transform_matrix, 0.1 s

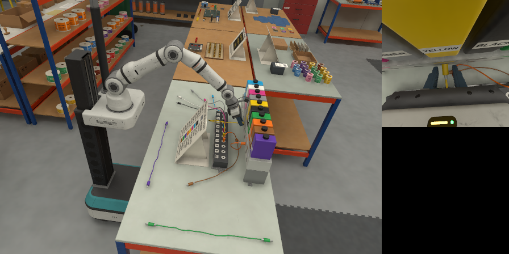R 814 4 140, 49 0 -87, 0 -100 0, 32. Base. Camera 599 -1275 1066, -5 78 -62, 99 12 7
matrix: 0.869 -0.002 0.495 0.814 0.000 -1.000 -0.003 0.004 0.495 0.002 -0.869 0.140; gripper: 0.032
base: 0.000 0.000 0.000

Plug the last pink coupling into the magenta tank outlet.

matrix: 0.890 0.007 0.456 0.808 0.010 -1.000 -0.003 0.006 0.456 0.007 -0.890 0.164
